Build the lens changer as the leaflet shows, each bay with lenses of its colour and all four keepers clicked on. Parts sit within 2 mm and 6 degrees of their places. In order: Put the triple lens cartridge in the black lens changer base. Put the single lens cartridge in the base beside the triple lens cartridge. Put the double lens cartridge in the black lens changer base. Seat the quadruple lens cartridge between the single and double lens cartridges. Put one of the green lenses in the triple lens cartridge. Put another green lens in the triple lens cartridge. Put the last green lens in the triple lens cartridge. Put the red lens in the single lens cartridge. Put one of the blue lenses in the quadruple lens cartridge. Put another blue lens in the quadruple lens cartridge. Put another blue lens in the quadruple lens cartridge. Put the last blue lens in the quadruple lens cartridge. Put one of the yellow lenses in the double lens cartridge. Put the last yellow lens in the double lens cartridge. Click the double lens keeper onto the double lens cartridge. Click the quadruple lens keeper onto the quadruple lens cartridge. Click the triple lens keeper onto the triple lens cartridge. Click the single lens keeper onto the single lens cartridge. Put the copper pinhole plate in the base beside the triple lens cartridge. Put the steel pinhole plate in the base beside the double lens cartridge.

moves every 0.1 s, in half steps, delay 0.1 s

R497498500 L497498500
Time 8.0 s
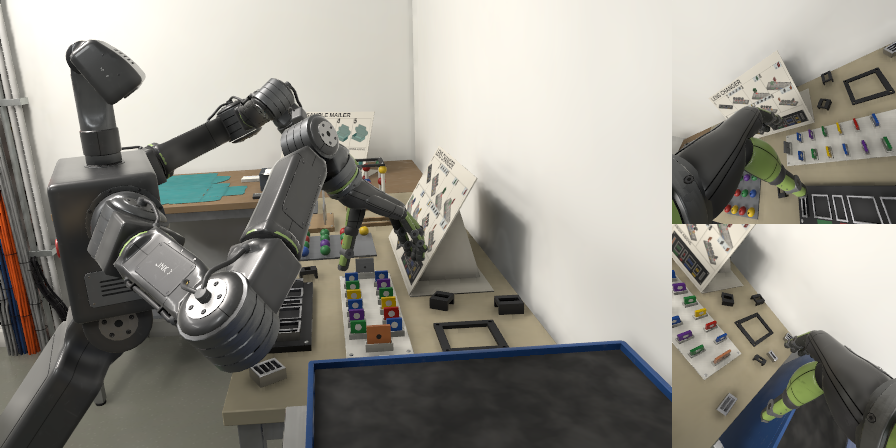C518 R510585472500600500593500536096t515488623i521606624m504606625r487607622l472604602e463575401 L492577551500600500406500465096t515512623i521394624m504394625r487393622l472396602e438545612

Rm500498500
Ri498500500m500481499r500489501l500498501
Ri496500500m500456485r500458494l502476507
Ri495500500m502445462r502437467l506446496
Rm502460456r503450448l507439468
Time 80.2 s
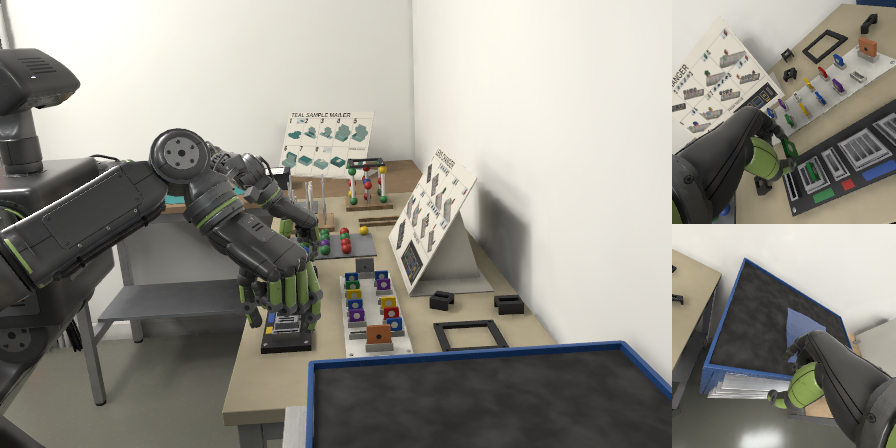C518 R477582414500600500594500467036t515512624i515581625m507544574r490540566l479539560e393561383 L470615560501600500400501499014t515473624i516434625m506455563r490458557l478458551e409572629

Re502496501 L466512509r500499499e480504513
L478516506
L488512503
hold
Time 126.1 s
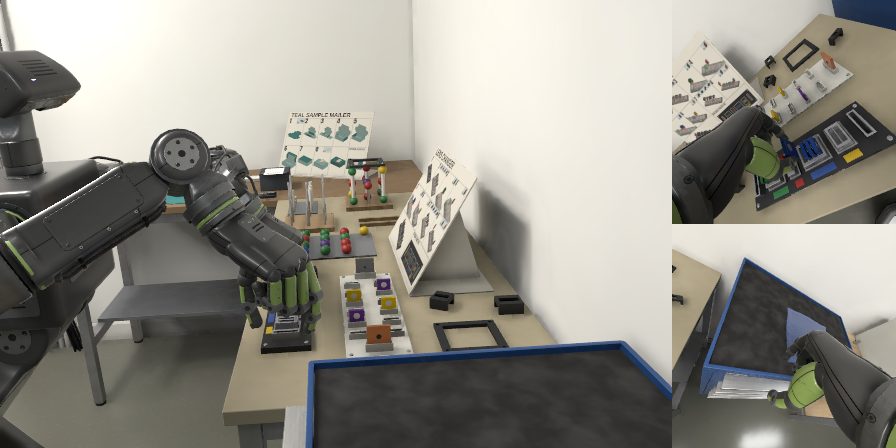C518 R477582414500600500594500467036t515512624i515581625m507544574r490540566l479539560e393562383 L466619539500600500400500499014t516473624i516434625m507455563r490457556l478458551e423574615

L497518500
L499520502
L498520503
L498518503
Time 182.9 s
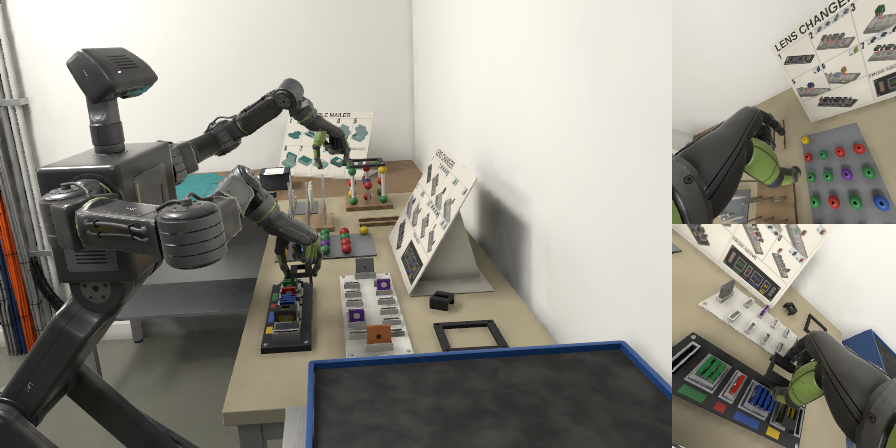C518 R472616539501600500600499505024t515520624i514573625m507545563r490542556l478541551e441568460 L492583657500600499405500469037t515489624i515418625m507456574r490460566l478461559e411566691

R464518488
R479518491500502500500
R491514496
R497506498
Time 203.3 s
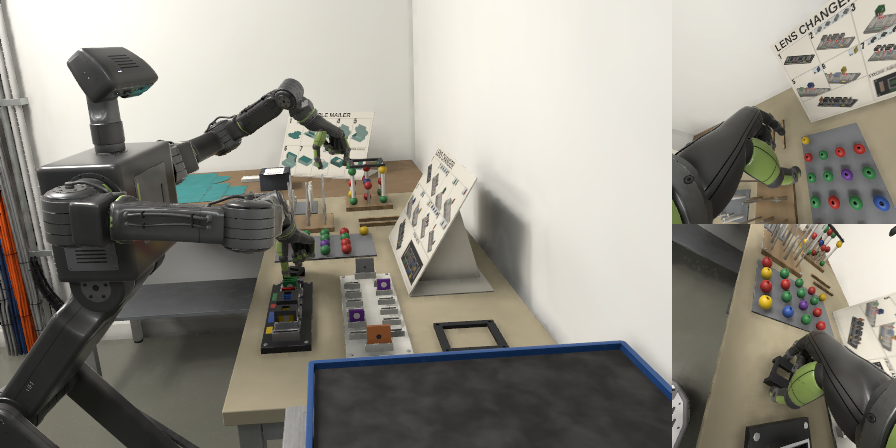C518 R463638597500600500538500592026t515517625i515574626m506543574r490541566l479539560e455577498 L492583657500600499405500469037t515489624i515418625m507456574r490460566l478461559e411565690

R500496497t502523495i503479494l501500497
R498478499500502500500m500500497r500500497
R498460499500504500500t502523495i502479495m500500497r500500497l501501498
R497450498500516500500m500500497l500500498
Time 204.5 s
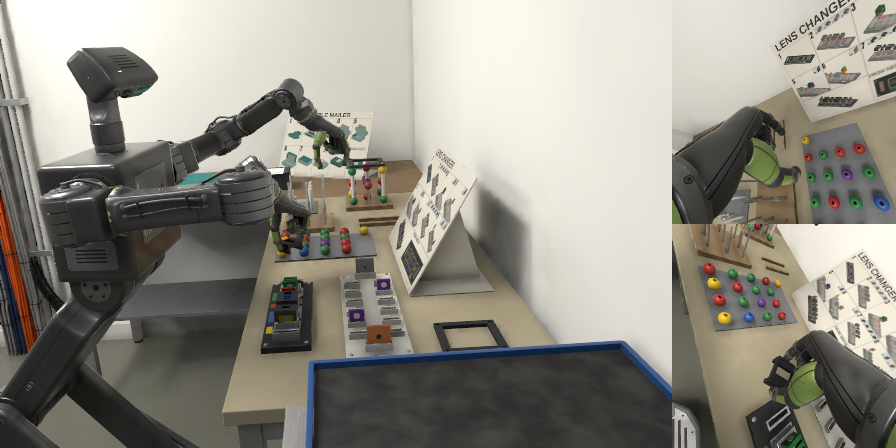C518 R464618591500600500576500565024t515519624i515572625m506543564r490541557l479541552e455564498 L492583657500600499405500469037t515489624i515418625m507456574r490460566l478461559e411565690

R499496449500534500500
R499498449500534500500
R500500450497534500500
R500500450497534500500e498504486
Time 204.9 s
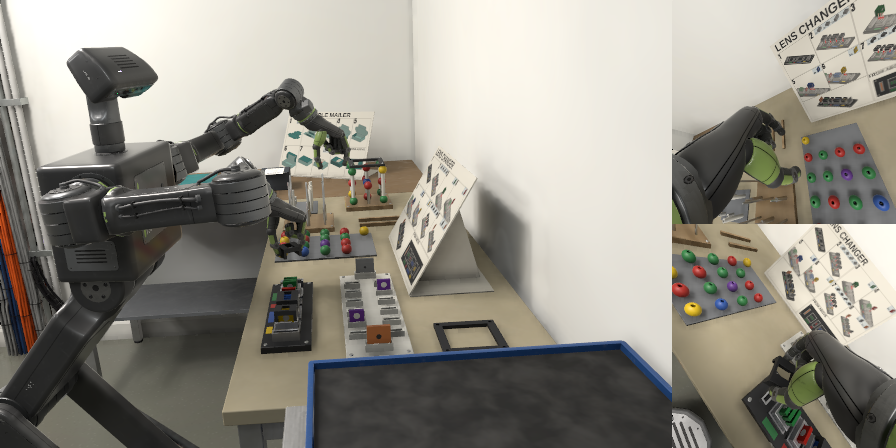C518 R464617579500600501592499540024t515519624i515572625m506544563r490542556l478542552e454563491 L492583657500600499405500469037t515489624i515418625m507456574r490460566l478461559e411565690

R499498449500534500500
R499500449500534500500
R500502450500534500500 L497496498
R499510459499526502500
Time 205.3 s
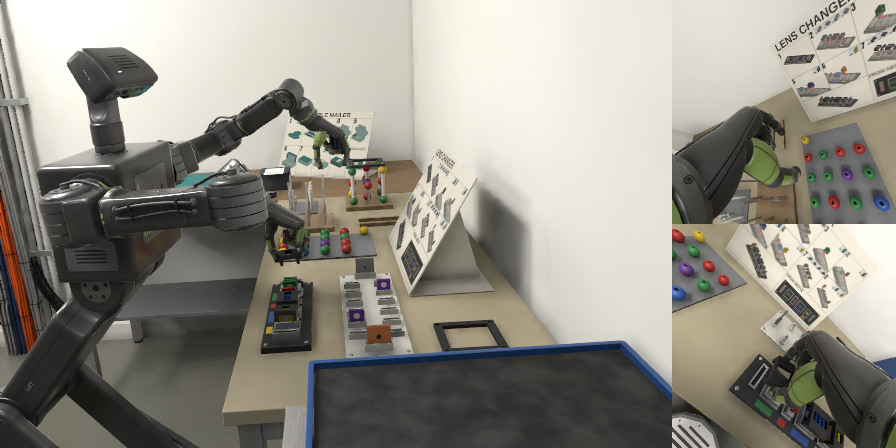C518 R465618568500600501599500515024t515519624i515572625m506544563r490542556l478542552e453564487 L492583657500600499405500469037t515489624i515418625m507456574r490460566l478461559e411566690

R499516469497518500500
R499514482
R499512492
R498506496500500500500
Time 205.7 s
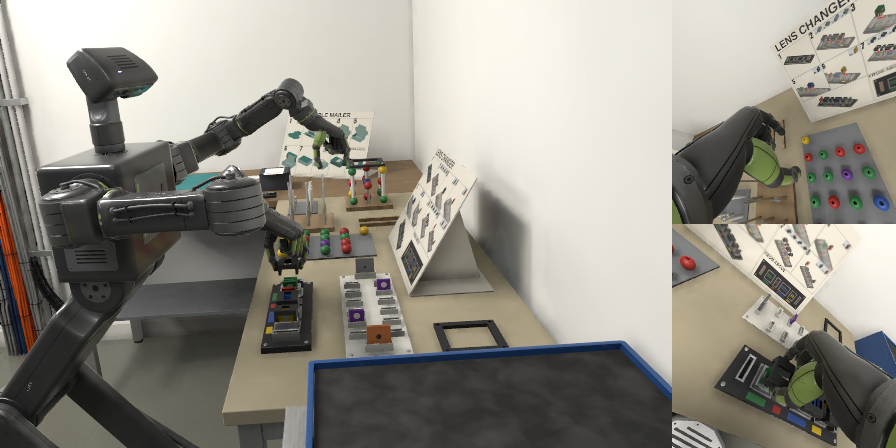C518 R465621562500600500600500503024t515519624i515572625m506544563r490542556l478542552e453565485 L492583657500600499405500469037t515489624i515418625m507456574r490460566l478461559e411566690

hold
hold
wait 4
R498506499
R498512499
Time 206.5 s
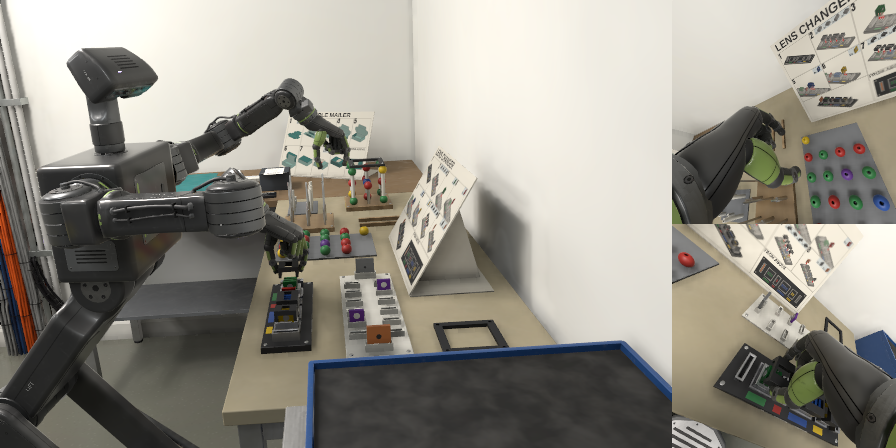C518 R465622562500600500600500503024t515519624i515572625m506544563r490542556l478542552e453566485 L492583657500600499405500469037t515489624i515418625m507456574r490460566l478461559e411566691

R498516499
R498516499
R498516499
R498516499
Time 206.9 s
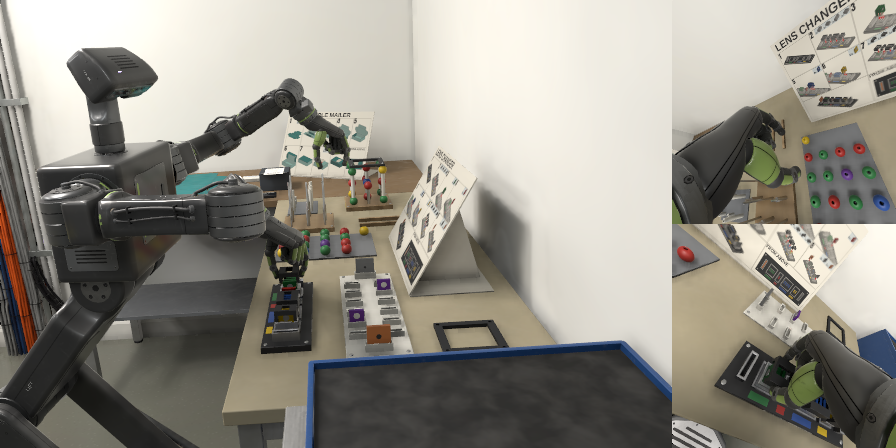C518 R465625562500600500600500503024t515519624i515572625m506544563r490542556l478542552e453568485 L492583657500600499405500469037t515489624i515418625m507456574r490460566l478461559e411566690

R498516499
R498512499
R497506498
hold
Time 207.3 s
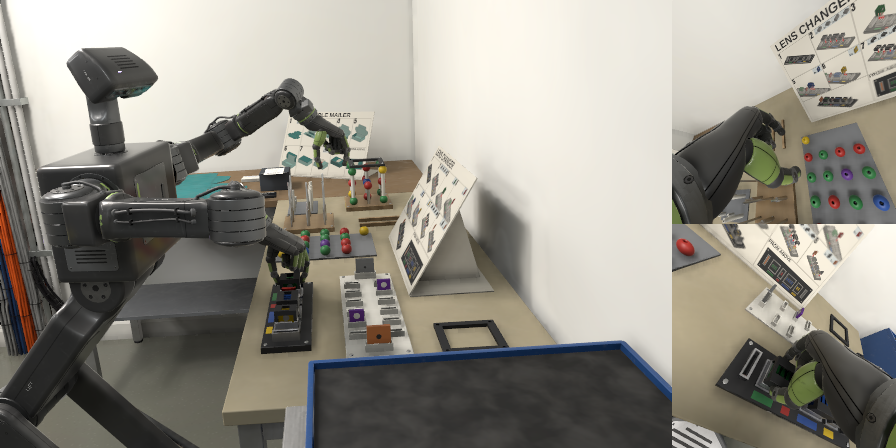C518 R465629562500600500600500503024t515519624i515572625m506544563r490542556l478542552e453570486 L492583657500600499405500469037t515489624i515418625m507456574r490460566l478461559e411566690

hold
R497508498t501525494i503477493m500501500r500501499l500500499
R497516498
R497520498
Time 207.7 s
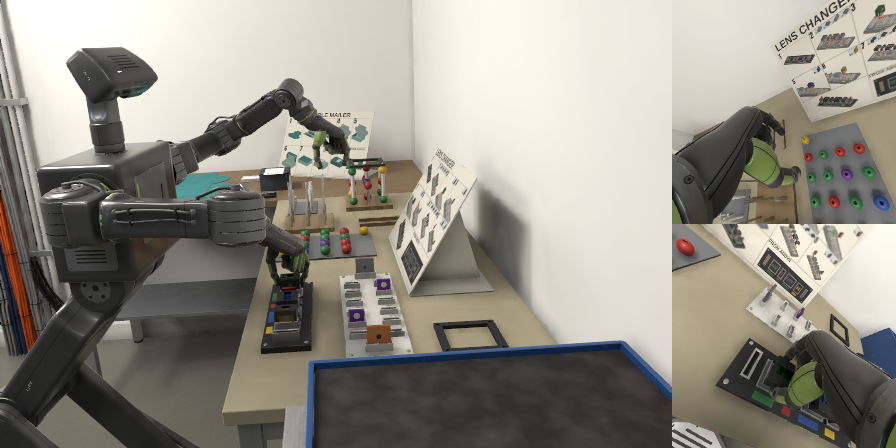C518 R465629562501600500600499503024t515519624i515572625m506545563r490542556l478542551e453570486 L492583657500600499405500469037t515489624i515418625m507456574r490460566l478461559e411566690

R498524496
hold
hold
R497510498
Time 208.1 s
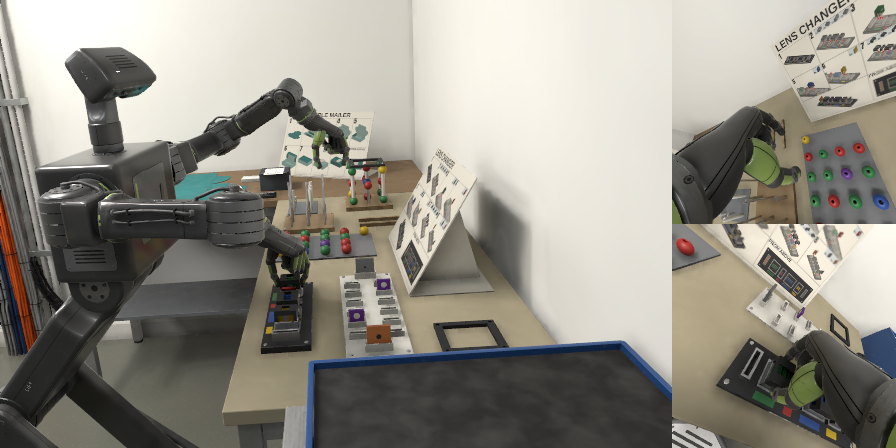C518 R465630562501600501600499503024t514519624i514571625m506545563r490543555l478542551e453571486 L492583657500600499405500469037t515489624i515418625m507456574r490460566l478461559e411566690

R497500498
R498494496
R497488498
R497488498
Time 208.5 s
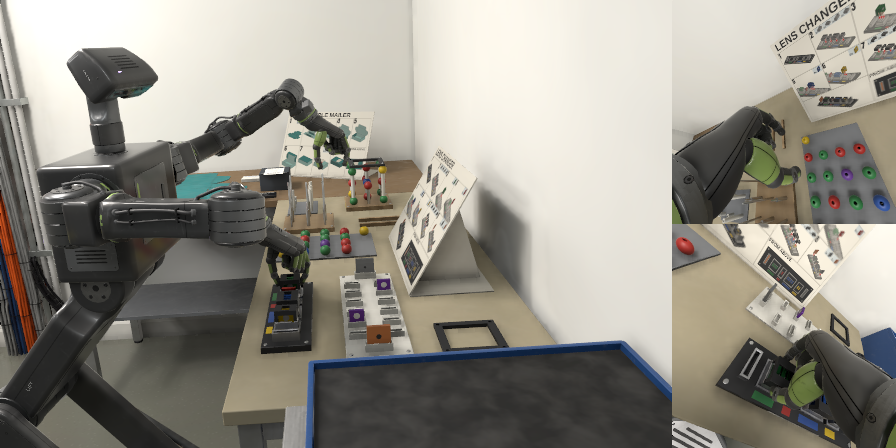C518 R465629562500600500600500503025t514519624i515572625m506545563r490543555l478542551e453570486 L492583657500600499405500469037t515489624i515418625m507456574r490460566l478461559e411566690

hold
hold
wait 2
R498502499
R497506498
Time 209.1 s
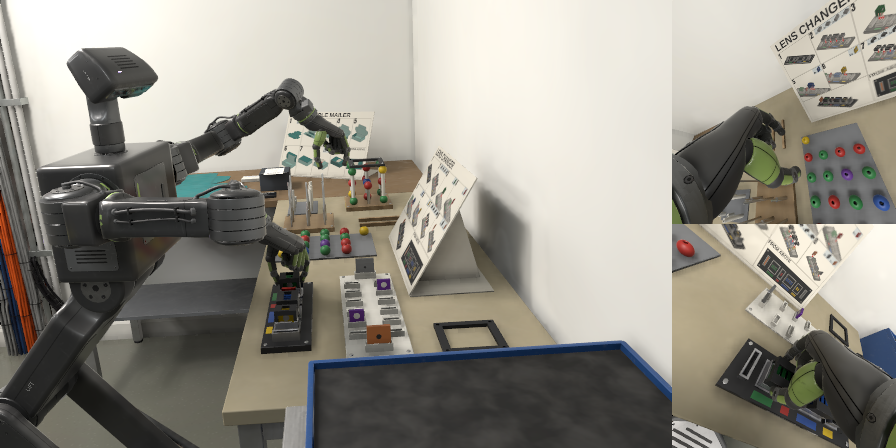C518 R465628562500600500600500503025t514519624i515572625m506545563r490543555l478542551e453569486 L492583657500600499405500469037t515489624i515418625m507456574r490460566l478461559e411566691

hold
hold
hold
R498500499t501513498i501488498
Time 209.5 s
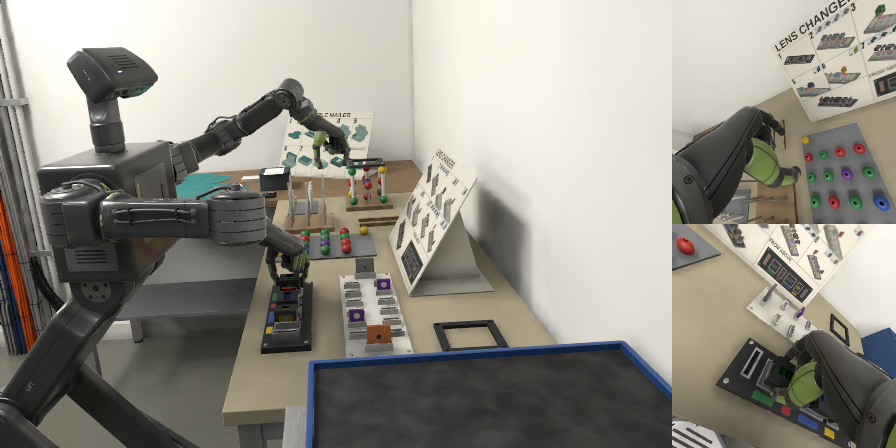C518 R465629562500600500600500503025t514519624i515572625m506545563r490543555l478542551e453570486 L492583657500600499405500469037t515489624i515418625m507456574r490460566l478461559e411566691

Rt500499500i500499500
Rt500498500i500502500
Rt500496500i500504500
Rt500493500i500508500m500499503r500499502l500499501
Ri501508500m500499506r500498506l501498505
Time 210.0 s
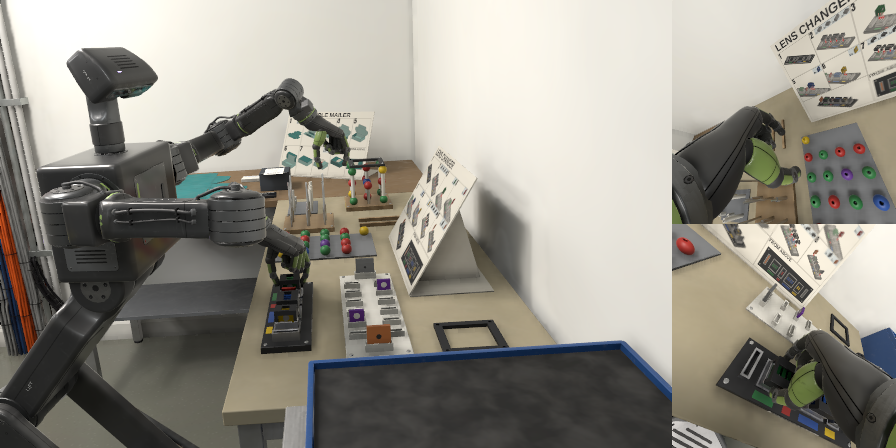C518 R465629562500600500600500503030t514515624i514575625m506545563r490543555l478542551e453570486 L492583657500600499405500469037t515489624i515418625m507456574r490460566l478461559e411566690

Rt501497500r500499504l501499504
R497494498m500500506r500498504l501498504
R498474496500502500500m500500505r500499505l501499504
R503454492500506500500m500499505
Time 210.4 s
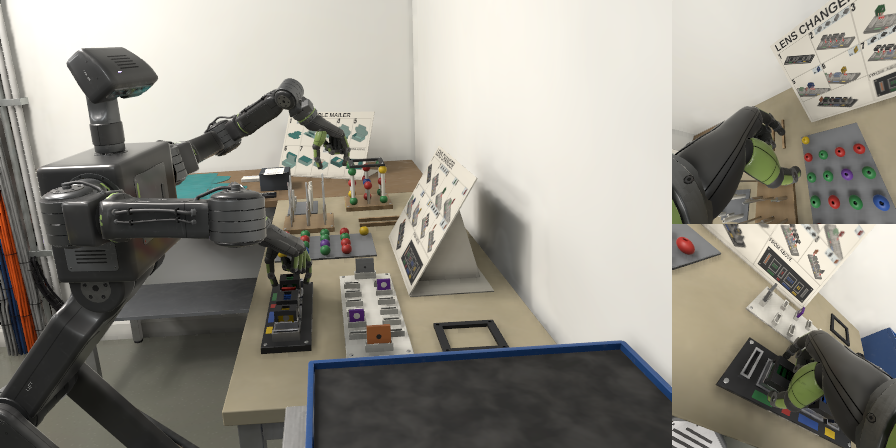C518 R465629562500600500600500503037t515511624i515582625m506544570r490540561l478539556e453569486 L492583657500600499405500469037t515489624i515418625m507456574r490460566l478461559e411566690

R522446471500516500500r500501503l500501503
R543452447500526500500r500500502l500500501
R557472428500532500500l500500501
R565490419501534498500
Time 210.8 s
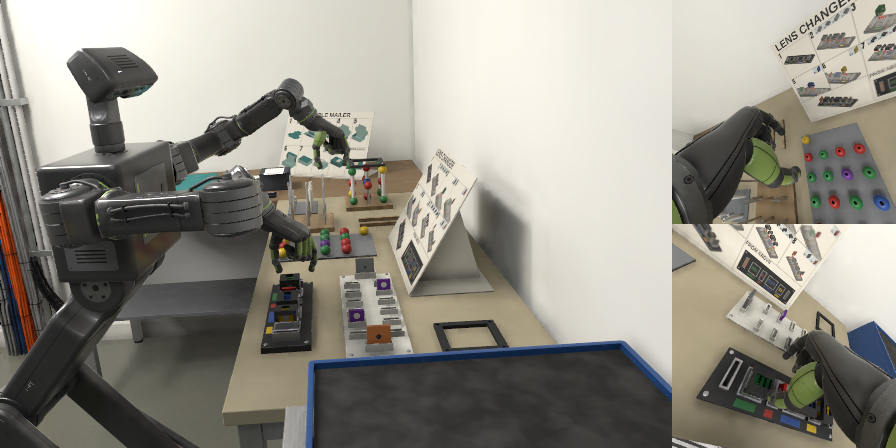C518 R470619556500600500600500491037t515511624i515582625m506543574r490540565l479539559e451564481 L492583657500600499405500469037t515489624i515418625m507456574r490460566l478461559e411566690

R564500416500534500500
R566500414500534500500
R566500417500532500500
R566498417500532500500
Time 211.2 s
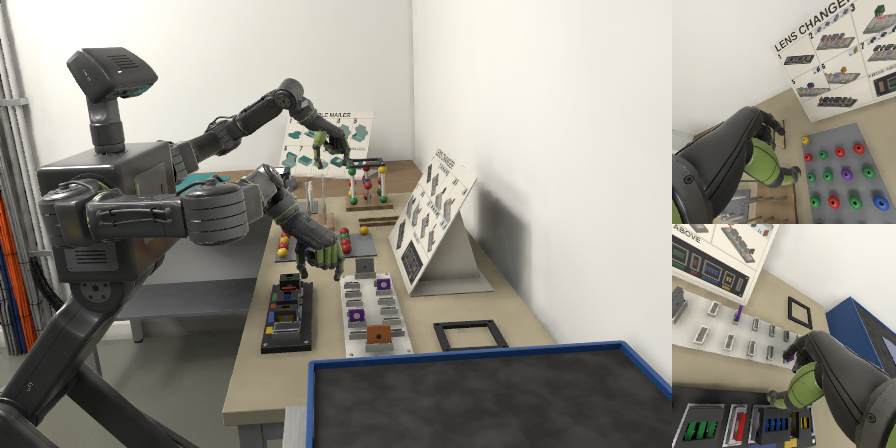C518 R485618538500600500594500466037t515511624i515582625m506543574r490540566l479539559e447564471 L492583657500600499405500469037t515489624i515418625m507456574r490460566l478461559e411566691

R566498417498534499500
R566500417498534499500
R566500417500532497500
R566500417501532498500
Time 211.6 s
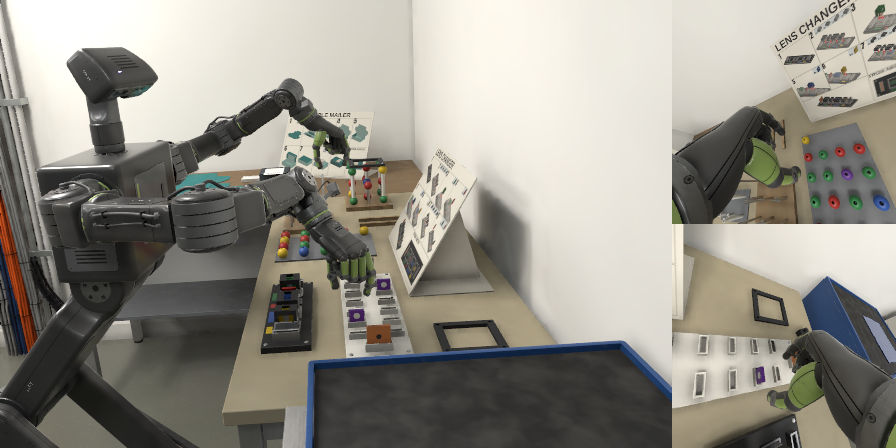C518 R502619518499600500580501441037t515511624i515582625m506543574r490540566l479539559e444565465 L492583657500600499405500469037t515489624i515418625m507456574r490460566l478461559e411566691

R566498417500534500500
R566498417498534499500
R565498419498534499500
R565500419500534497500
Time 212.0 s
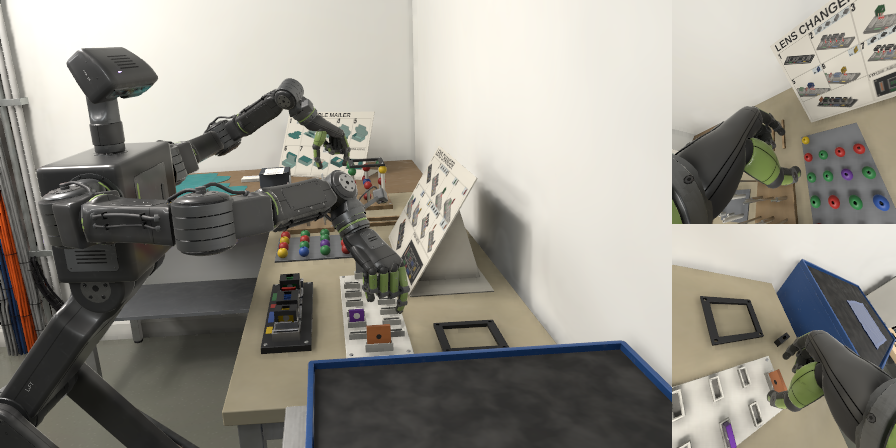C518 R518619500499600500562501422037t515511624i515582625m506543574r490540566l479539559e445566467 L492583657500600499405500469037t515489624i515418625m507456574r490460566l478461559e411566691

R562500422500530497500
R557504428498528499500
R544518446498526499500
R529536462498522499500
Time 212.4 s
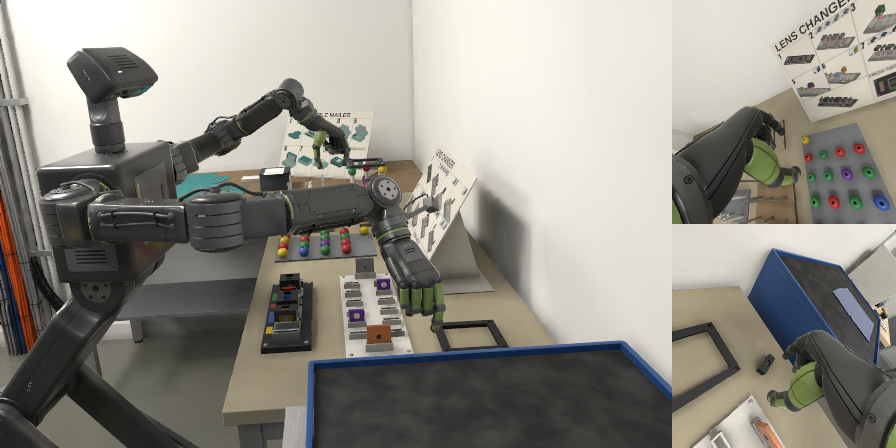C518 R532620483499600500542501409037t515511624i515582625m506543574r490540566l479539559e450568476 L492583657500600500405500469037t515489624i515418625m507456574r490460566l478461559e411566691

R515542481500512497500
R503538492500504497500
R500528497
R497518500
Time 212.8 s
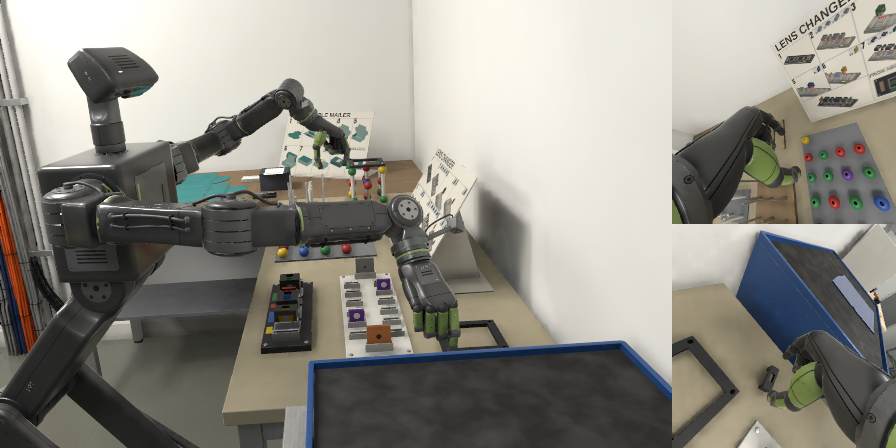C518 R535628479500600500535500406037t515511624i515582625m506543574r490540566l479539559e451572480 L492583657500600499405500469037t515489624i515418625m507456574r490460566l478461559e411566691

hold
hold
hold
hold
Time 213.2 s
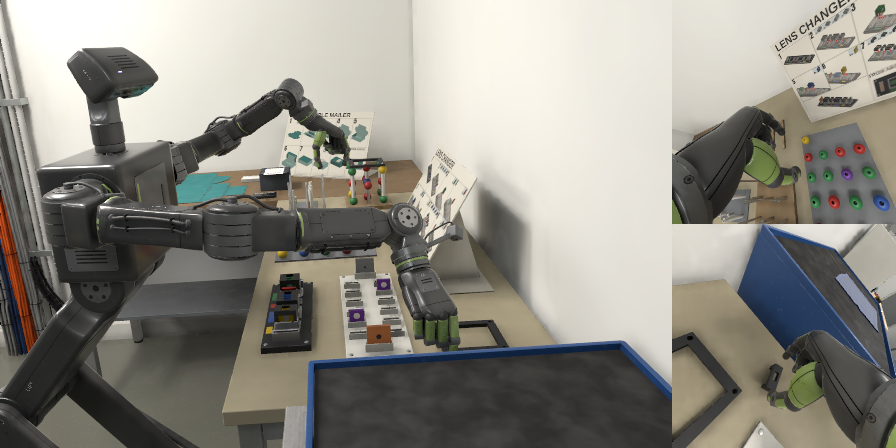C518 R535630480500600500535500406037t515511624i515582625m506543574r490540566l479539559e452573481 L492583657500600499405500469037t515489624i515418625m507456574r490460566l478461559e411566691

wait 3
R497516498
R497532498
R497534498
R497524498500500500500
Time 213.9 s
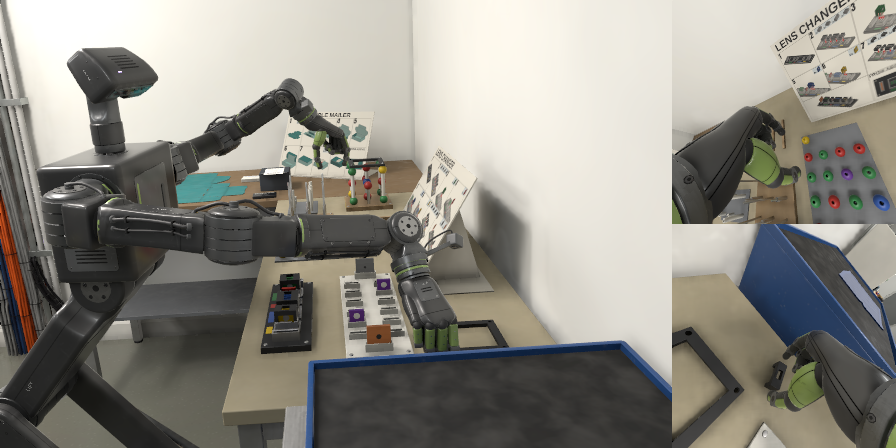C518 R535635479500600500535500406037t515511624i515582625m506543574r490540566l479539559e452575481 L492583657500600499405500469037t515489624i515418625m507456574r490460566l478461559e411566691

R496512499
hold
hold
Rt500505500i500495500
R497498500
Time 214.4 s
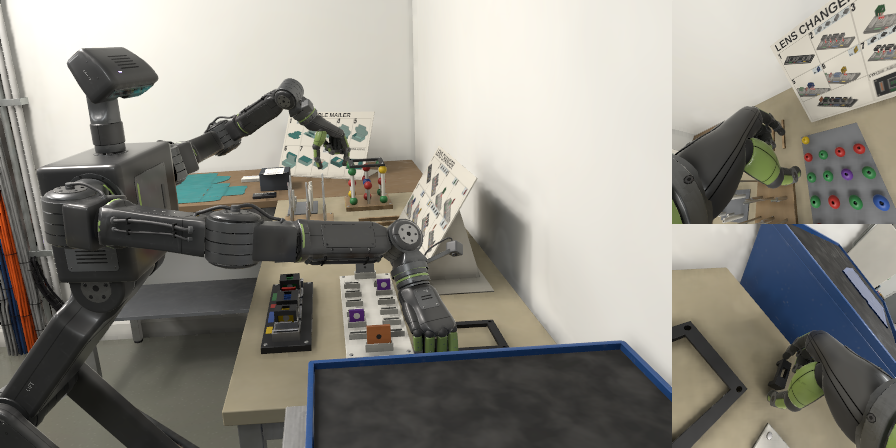C518 R534638479500600500535500406037t515511624i515582625m506543574r490540566l479539559e452577481 L492583657500600499405500469037t515489624i515418625m507456574r490460566l478461559e411566691

Ri500495500
Rt500504500i500495500
hold
Rt500504500i500496500
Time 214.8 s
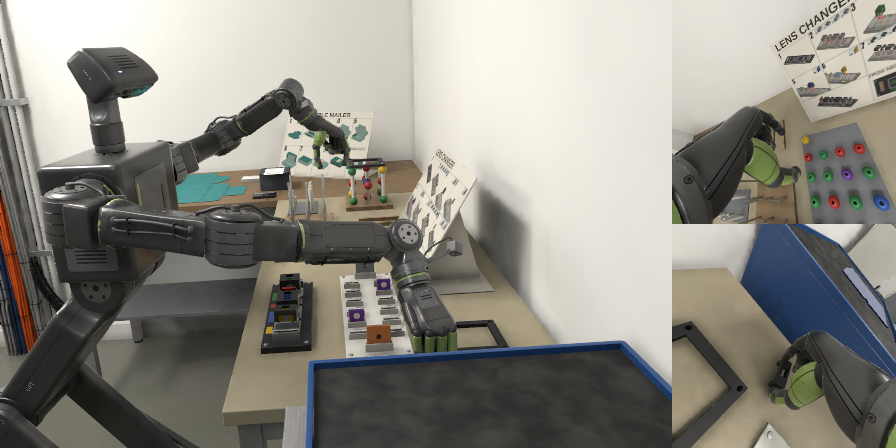C518 R534638480500600500535500406027t515517624i515575625m506543574r490540566l479539559e452577482 L492583657500600499405500469037t515489624i515418625m507456574r490460566l478461559e411566691

Rt500504500i500496500
hold
Rt501512498i501488498m500500497r500501498l500501498
R497496498t501520495i502481495r500500497l501500497
R497478498t501521495i502480495m500500497r500500497l501501497
R498454499500498500500t501522495i502478495m500500497r500500497l501501497
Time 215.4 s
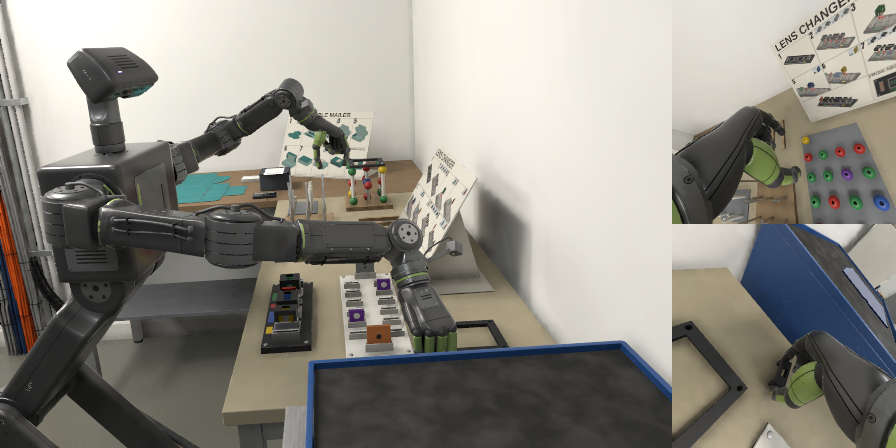C518 R534638480500600500535500406024t515519624i515573625m506543572r490540564l479539558e452577481 L492583657500600499405500469037t515489624i515418625m507456574r490460566l478461559e411566691

R497428500500486500500m500500497r500500497
R491412506500472500500m500500497r500500497l500500498
R468426526500468500500m500500497r500500497l500500498
R447454550500468500500
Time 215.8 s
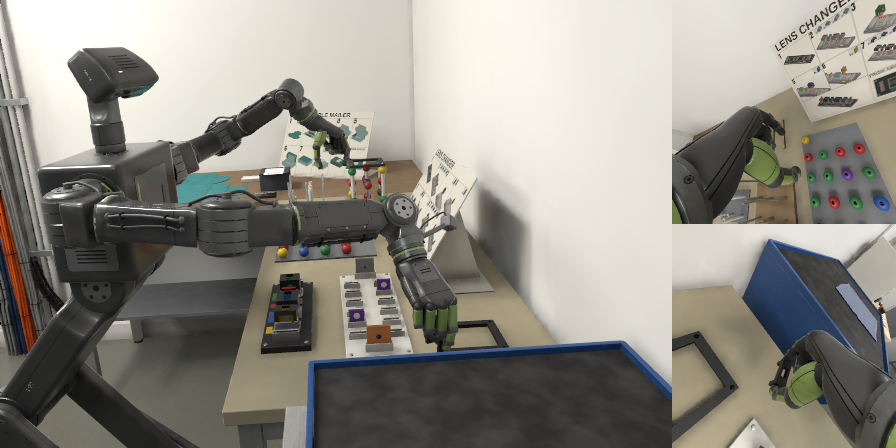C518 R533621481500600500548500412023t515520624i514573625m506543568r490540560l479540554e448567472 L492583657500600499405500469037t515489624i515418625m507456574r490460566l478461559e411566691

R434478563500466500500m500500497r500501497l500501498
R429494569502466501500
R427500573502468501500
R427500573502468501500i504478494m500501498r500501499l500501499
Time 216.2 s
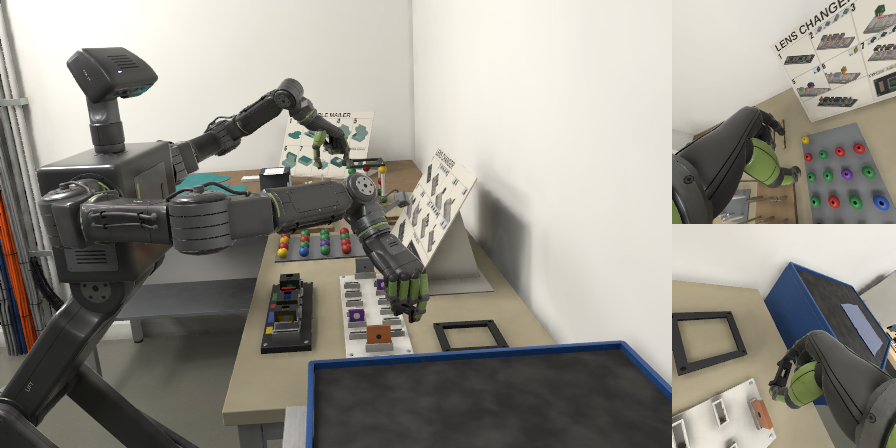C518 R519617496500600499569499427023t515519624i514573625m506543565r490541557l478541552e442564462 L492583657500600499405500469037t515489624i515418625m507456574r490460566l478461559e411566691

R428500571502466501500e489504484
R428500571502466501500e493506490
R425500571502466501500m500501499r499501499
R427498573502468501500
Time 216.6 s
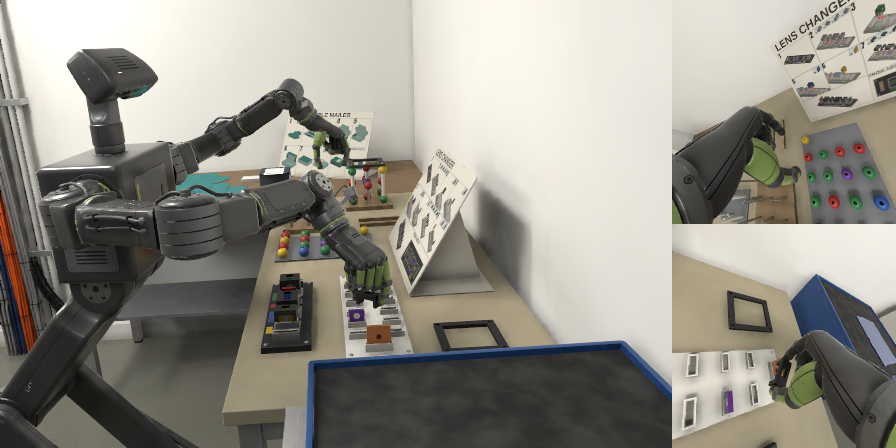C518 R505618510501600499583499445024t515519624i515572625m506544563r490542557l478542551e440565459 L492583657500600499405500469037t515489624i515418625m507456574r490460566l478461559e411566691

R427500573502468501500
R428498571502466501500
R428498571500466500500
R428498571500468500500
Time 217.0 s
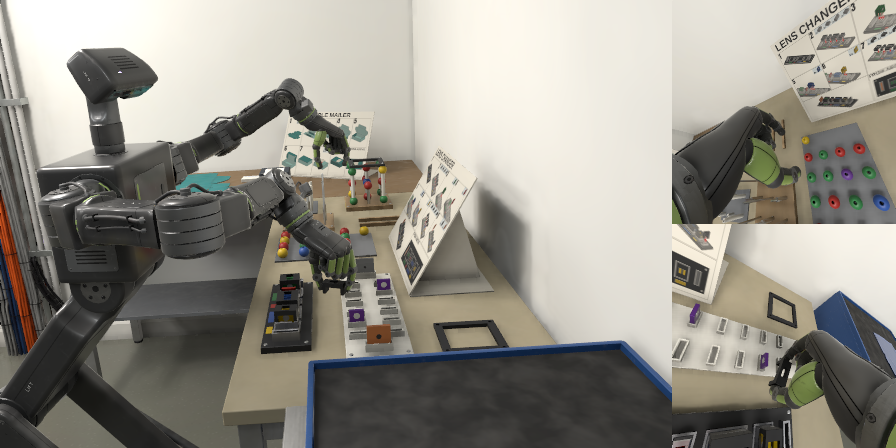C518 R487618528501600500596499471024t515519624i515572625m506545562r490542556l478542551e442564461 L492583657500600499405500469037t515489624i515418625m507456574r490460566l478461559e411566691

R433498567502470501500
R438498561500472503500
R446500552500474503500
R453502545500478500500
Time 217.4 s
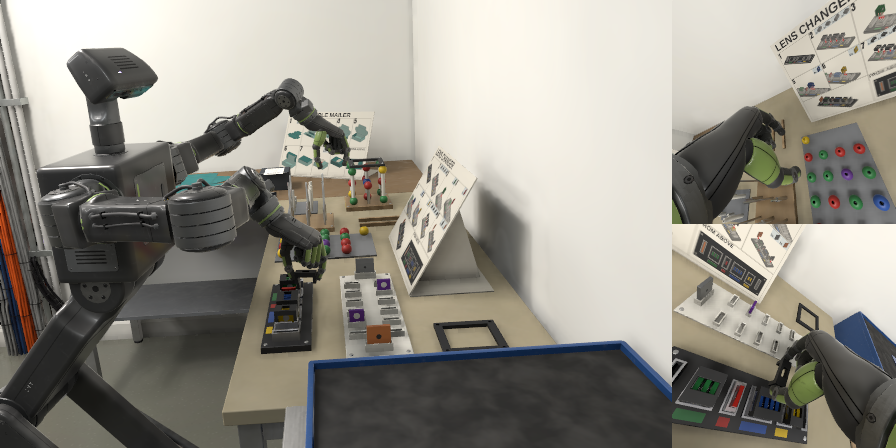C518 R474618541500600500600500490024t515519624i515572625m506545562r490542556l478542551e445563466 L492583657500600499405500469037t515489624i515418625m507456574r490460566l478461559e411566690

R465508533500486500500
R473514522502492501500
R484516511502496501500
R493514502
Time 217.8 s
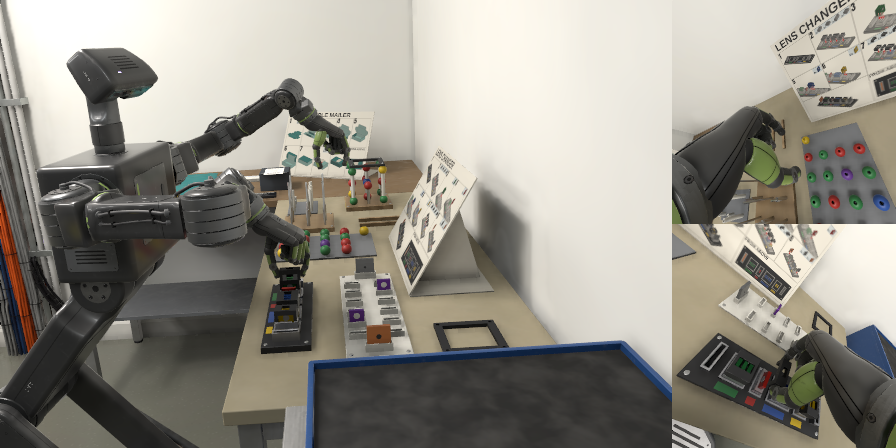C518 R466620549500600500600500502024t515519624i515572625m506545562r490542556l478542551e447564471 L492583657500600499405500469037t515489624i515418625m507456574r490460566l478461559e411566690

R497506500
hold
hold
hold
hold
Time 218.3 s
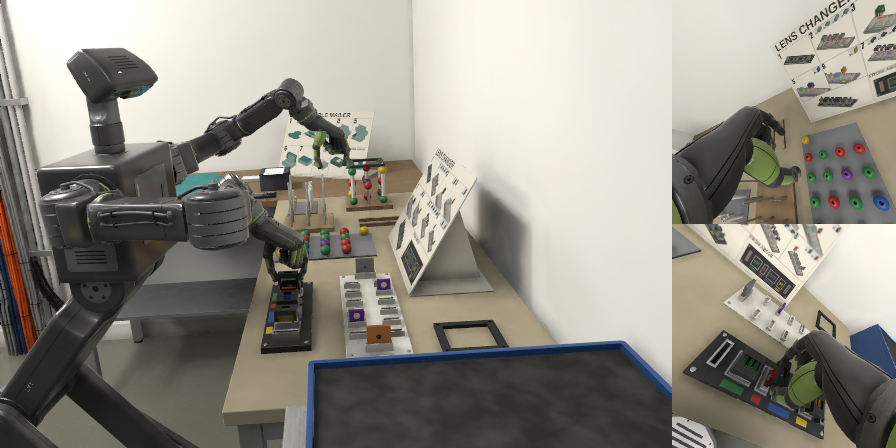C518 R465622550500600500600500503024t515519624i515572625m506545562r490542556l478542551e448566472 L492583657500600499405500469037t515489624i515418625m507456574r490460566l478461559e411566690

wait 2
R497506498
R497514498
R497518498
R498516499
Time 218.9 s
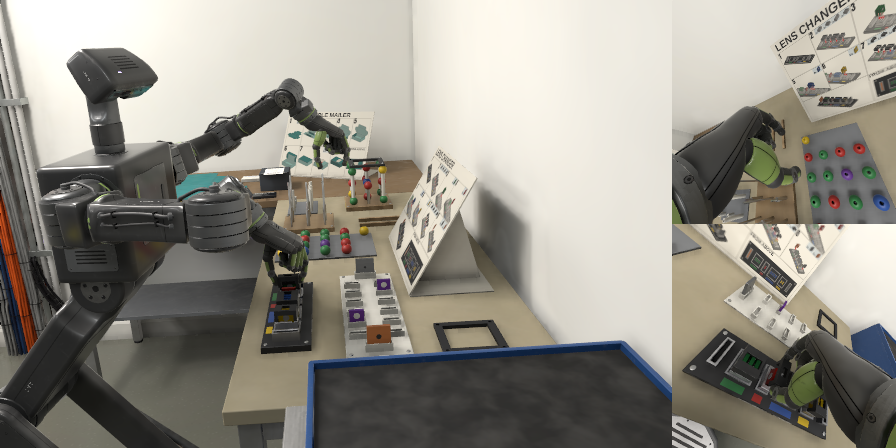C518 R465624549500600500600500503024t515519624i515572625m506545562r490542556l478542551e448567472 L492583657500600499405500469037t515489624i515418625m507456574r490460566l478461559e411566690

R498516499
R498516499
R497516498
R497514498
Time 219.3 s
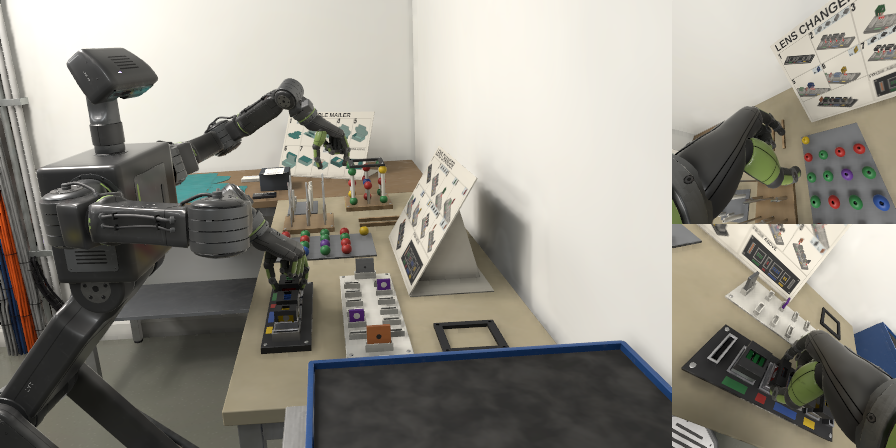C518 R465628550500600500600500503024t515519624i515572625m506545562r490542556l478542551e448569472 L492583657500600499405500469037t515489624i515418625m507456574r490460566l478461559e411566690

hold
hold
R500502497
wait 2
R498510496t503524494r500501500
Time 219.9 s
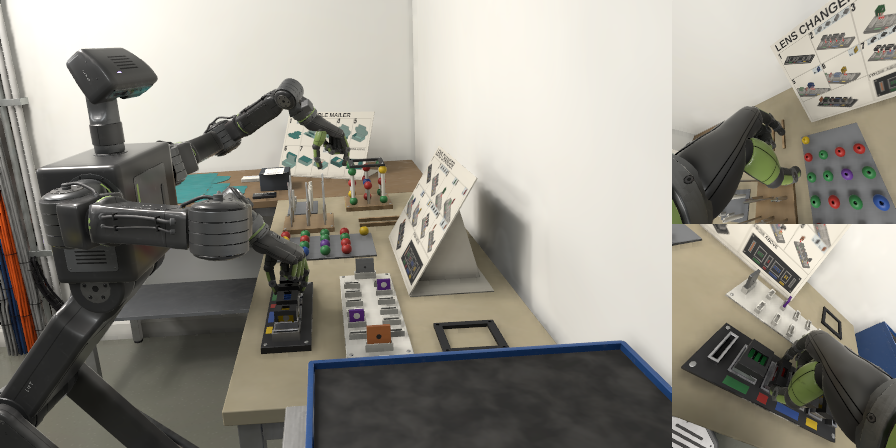C518 R465629550500600500600500503024t515519624i515572625m506545562r490542556l478542551e448570472 L492583657500600499405500469037t515489624i515418625m507456574r490460566l478461559e411566690

R498518496t503525494i503477493
R497522498
R498526496
R498524496t502525494
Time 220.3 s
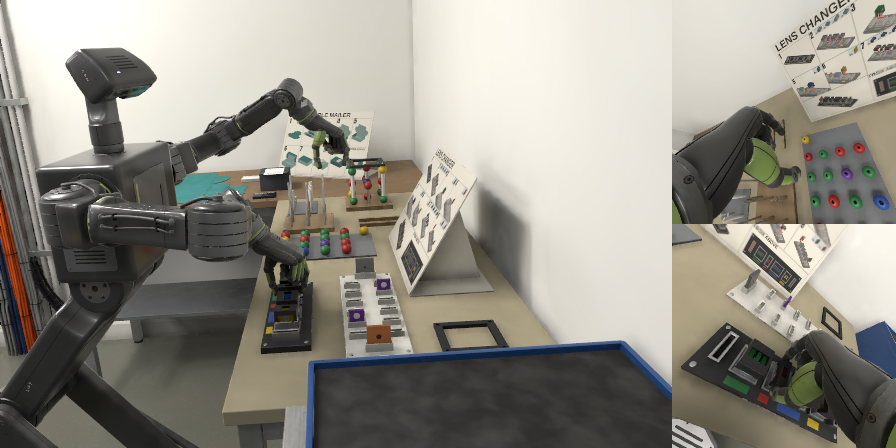C518 R465630550501600501600499503024t515519624i516572625m506545562r490543556l478542551e448571472 L492583657500600499405500469037t515489624i515418625m507456574r490460566l478461559e411566690

R498522496499500502500
R498512496
R498500496
R498494496
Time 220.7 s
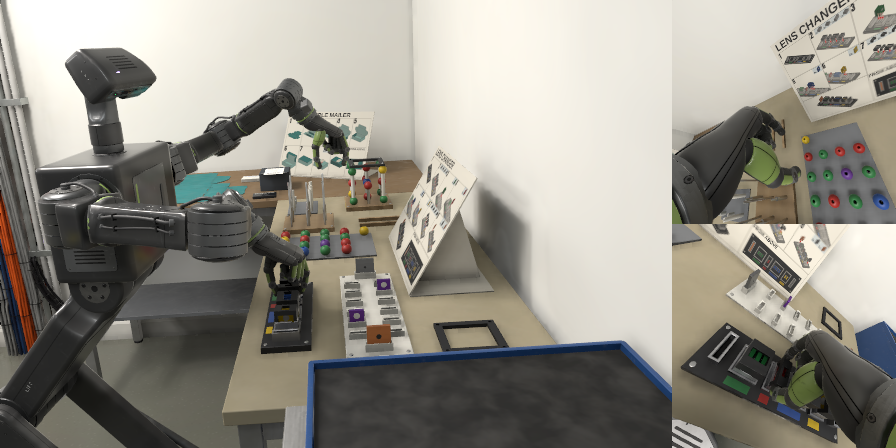C518 R465630550500600500600500503024t515519624i516572625m506545562r490543556l478542551e448571472 L492583657500600499405500469037t515489624i515418625m507456574r490460566l478461559e411566690

R497490498
R497490498
hold
hold
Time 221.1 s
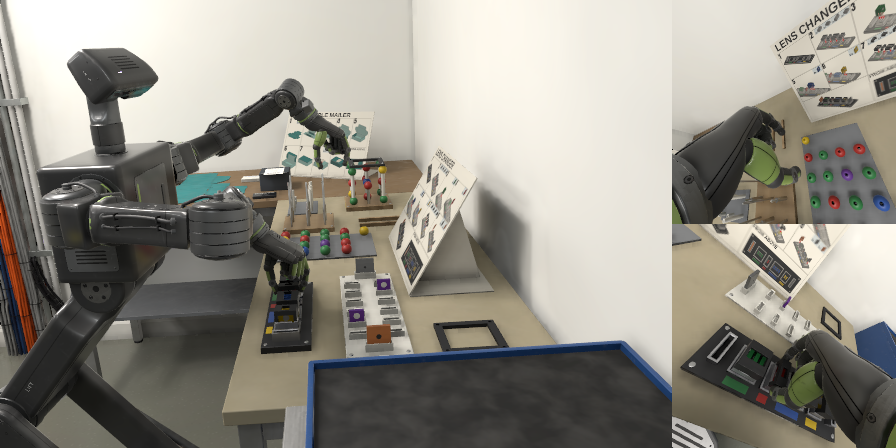C518 R465628549500600500600500503024t515519624i516572625m506545562r490543556l478542551e448570472 L492583657500600499405500469037t515489624i515418625m507456574r490460566l478461559e411566690

hold
hold
R498502499
R498504499
hold
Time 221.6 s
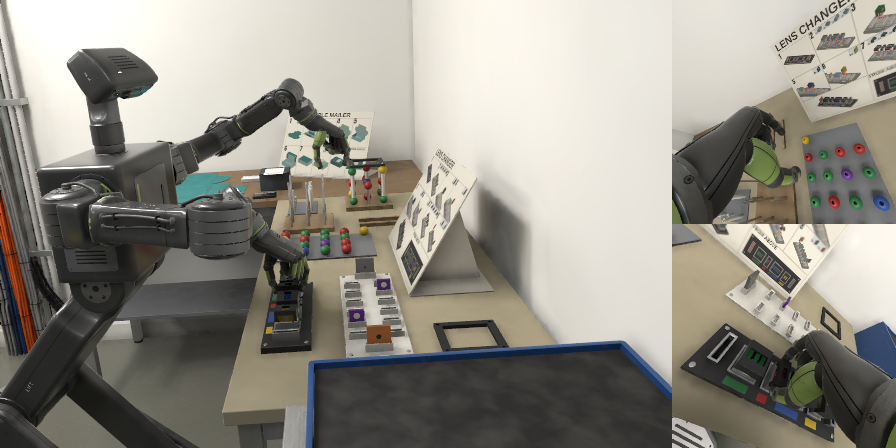C518 R465629550500600500600500503024t515519624i516572625m506545562r490543556l478542551e448570472 L492583657500600499405500469037t515489624i515418625m507456574r490460566l478461559e411566690

R498500499
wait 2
Rt502520496i502482496
R497500498t500507499i500494499
Rt500499500i500501500
Rt500497500i500503500
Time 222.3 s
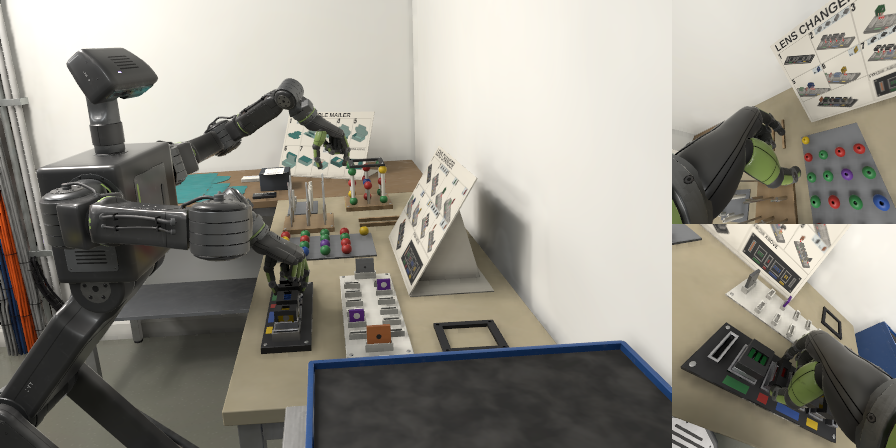C518 R465629550500600500600500503026t515518624i516573625m506545562r490543556l478542551e448570472 L492583657500600499405500469037t515489624i515418625m507456574r490460566l478461559e411566690

Rt500495500i500504500
Rt500492500i500508500m500499505r500498503l501498503
Rt500495500m500498507r500499503l500499503
R498494499i499504500m500499508r500498506l501498505
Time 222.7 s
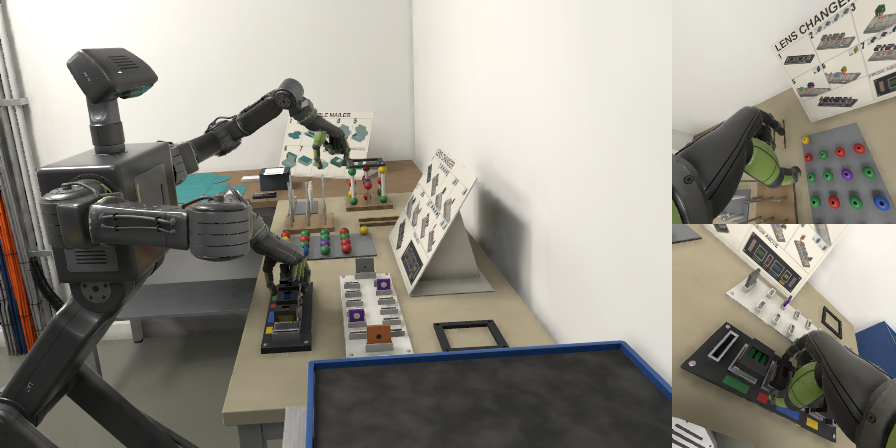C518 R465630550500600500600500503035t515512624i516580625m506544565r490542558l478541553e448571472 L492583657500600499405500469037t515489624i515418625m507456574r490460566l478461559e411566690

R498476499m500500506r500500504l500499503
R501456496m500500505r500500504
R515442481r500500502l500500502
R529440462r500500502
